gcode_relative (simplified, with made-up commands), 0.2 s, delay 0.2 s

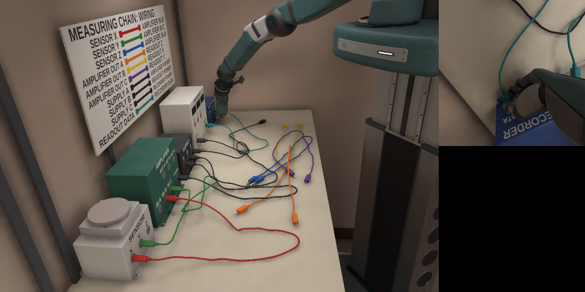R 263 -712 46, -1 -87 -49, 24 47 -85, 7, tips 16 39 123, 23 63 126, 4 59 125. Base. Camera 711 652 567, -27 -86 -44, -93 35 -9

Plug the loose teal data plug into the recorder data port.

G91 G1 X1.8 Y0.0 Z0.0 A0.2 B0.0 C0.0 S0.0
